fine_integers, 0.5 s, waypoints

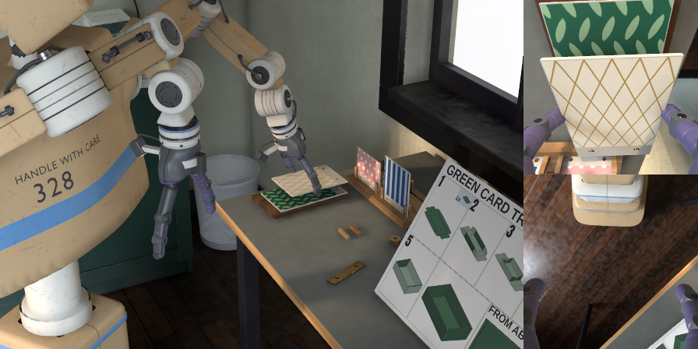R 283 22 313, 0 0 -100, 0 100 0, 126, tips 0 -74 146, 0 74 147. L 169 688 50, 18 30 -94, -84 55 1, 94, tips 0 58 146, 0 -52 146. Base. Camera 951 -944 1015, -43 78 -46, 88 47 -2
28309,2219,31300,1,-31395,34,12610,0,-7438,14612,0,7362,14674,16937,68779,4985,-13376,24831,2560,9365,0,5783,14628,0,-5242,14647,0,0,0

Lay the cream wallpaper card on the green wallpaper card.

28319,2227,31294,1,-31404,21,12610,0,-7436,14613,0,7360,14675,16839,68518,4464,-13369,24828,2566,7875,0,3539,14636,0,-2037,14350,-15,-4,-3
